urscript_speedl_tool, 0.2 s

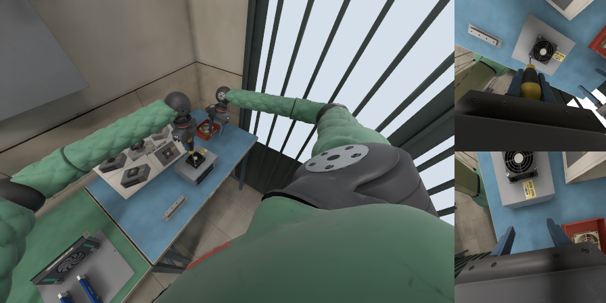R -69 607 650, -26 91 -34, -81 -1 58, 66. L -169 509 456, 0 100 0, 37 0 93, 29. Base. Head -38 50. Camera 771, 0 77 64, 100 0 0

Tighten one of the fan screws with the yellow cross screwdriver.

speedl(in_tool([0.000, 0.000, 0.000, 0.00, 0.00, 0.00]), a=5) # right
rq_move(102) # right
speedl(in_tool([-0.001, -0.001, 0.023, 0.00, 0.00, 0.00]), a=5) # left
rq_move(255) # left
set_base([0.000, 0.000, 0.00])
set_head([0.00, 0.00])
